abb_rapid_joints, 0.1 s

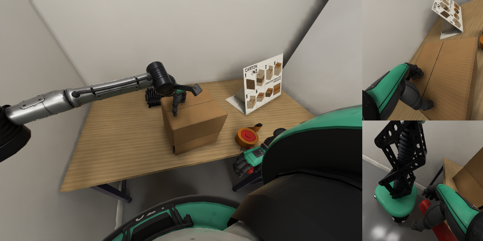R joints -40 38 29 97 90 -95 -100, 132 -399 811, -22 15 -96, 17 98 11, 80, tips 15 -1 125, 21 94 125, 4 94 126, -12 94 122, -27 94 107. L joints 86 7 -92 89 58 -59 47, 450 -178 1037, 1 0 -100, -73 68 -1, 75, tips 15 -2 124, 21 -92 125, 4 -91 126, -13 -93 122, -28 -94 107. Torso joints 356. Base. Camera 83 -30 1410, 59 -26 -76, -39 -92 1
T_ROB_R: MoveAbsJ [-40.5,37.8,29.2,96.9,89.6,-94.6,-99.6], vmax, fine, tool0;
T_ROB_R: g_MoveTo 79.6;
T_ROB_R: Set_thumb [15.2,-0.7,124.8];
T_ROB_R: Set_index [21.2,93.8,125.4];
T_ROB_R: Set_middle [4.0,94.0,125.5];
T_ROB_R: Set_ring [-12.3,94.4,122.0];
T_ROB_R: Set_little [-27.3,93.9,107.5];
T_ROB_L: MoveAbsJ [86.3,6.6,-92.2,88.7,58.0,-59.3,47.3], vmax, fine, tool0;
T_ROB_L: g_MoveTo 74.6;
T_ROB_L: Set_thumb [15.3,-2.2,124.4];
T_ROB_L: Set_index [21.2,-92.2,125.2];
T_ROB_L: Set_middle [4.0,-91.3,125.5];
T_ROB_L: Set_ring [-12.5,-92.6,121.6];
T_ROB_L: Set_little [-27.6,-94.0,107.4];
Set_torso [356.0];
Set_base [0.0,0.0,0.0];

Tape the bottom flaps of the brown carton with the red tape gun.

T_ROB_R: MoveAbsJ [-36.5,37.7,24.8,90.7,87.7,-92.5,-103.1], vmax, fine, tool0;
T_ROB_R: g_MoveTo 79.3;
T_ROB_R: Set_thumb [15.4,0.3,124.5];
T_ROB_R: Set_index [21.1,93.3,125.4];
T_ROB_R: Set_ring [-12.2,94.6,121.9];
T_ROB_R: Set_little [-28.1,95.7,107.1];
T_ROB_L: MoveAbsJ [85.8,6.4,-92.7,88.2,57.8,-59.0,47.3], vmax, fine, tool0;
T_ROB_L: g_MoveTo 59.8;
T_ROB_L: Set_thumb [15.4,-6.5,125.4];
T_ROB_L: Set_index [21.3,-92.0,125.2];
T_ROB_L: Set_middle [3.8,-91.2,125.6];
T_ROB_L: Set_ring [-12.5,-92.1,120.9];
T_ROB_L: Set_little [-27.6,-93.5,107.6];
Set_base [-0.1,0.0,0.0];
